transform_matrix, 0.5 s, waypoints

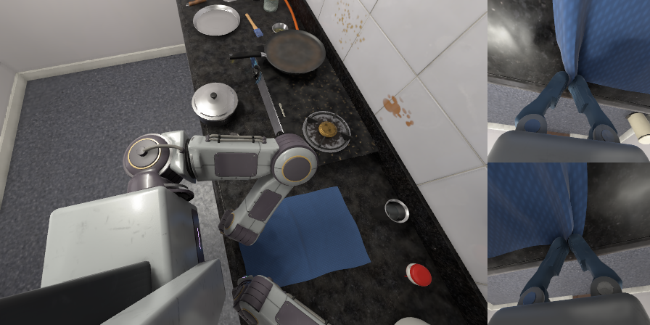R 151 -94 17, 0 0 -100, 2 -100 0, 1. L 148 93 18, 0 0 -100, 2 -100 0, 2. Base. Camera 173 54 740, 8 35 -93, 97 -23 0
right matrix: 1.000 0.017 0.000 0.151 0.017 -1.000 0.002 -0.094 0.000 -0.002 -1.000 0.017; gripper: 0.001
left matrix: 1.000 0.020 -0.001 0.148 0.020 -1.000 0.001 0.093 -0.001 -0.001 -1.000 0.018; gripper: 0.002
base: 0.000 0.000 0.000

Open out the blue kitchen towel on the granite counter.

right matrix: 1.000 0.017 -0.017 0.150 0.017 -1.000 -0.004 -0.098 -0.017 0.004 -1.000 0.013; gripper: 0.016
left matrix: 1.000 0.020 -0.001 0.147 0.020 -1.000 0.001 0.098 -0.001 -0.001 -1.000 0.014; gripper: 0.017
